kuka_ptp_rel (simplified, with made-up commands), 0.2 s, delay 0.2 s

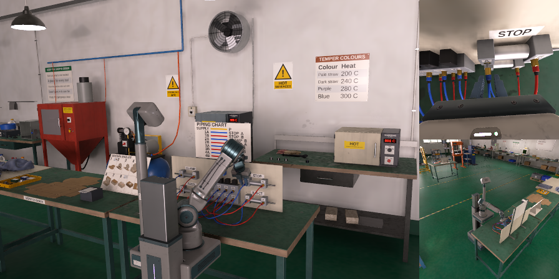R joints -123 -37 -108 104 -57 43 37, 638 -48 1004, 49 0 -87, 1 -100 0, 22. Torso joints 454. Base. Camera -1289 -938 1625, 85 50 -16, 50 -86 -3

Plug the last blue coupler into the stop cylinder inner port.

PTP_REL {A1 0.37, A2 0.64, A3 0.12, A4 1.03, A5 -0.21, A6 -0.54, A7 0.52}
GRIP(9.1)
